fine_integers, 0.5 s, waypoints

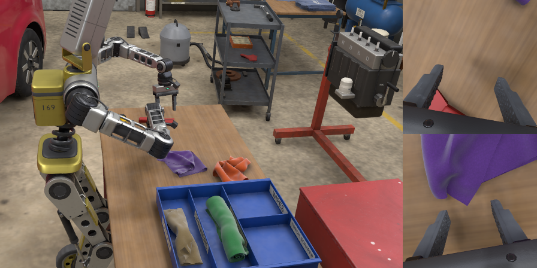R 357 24 44, 10 0 -99, 9 -100 1, 56. L 430 238 145, 5 -17 -98, -97 -26 0, 70. Base. Camera 67 -1705 1130, 24 84 -49, 97 -23 7
35660,2356,4437,31326,1420,1624,5565,42963,23783,14465,23985,-18478,2211,6951,0,0,0

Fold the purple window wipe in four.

36262,2687,3485,31402,1555,405,0,42959,23770,14442,23986,-18482,2214,6951,25,0,1
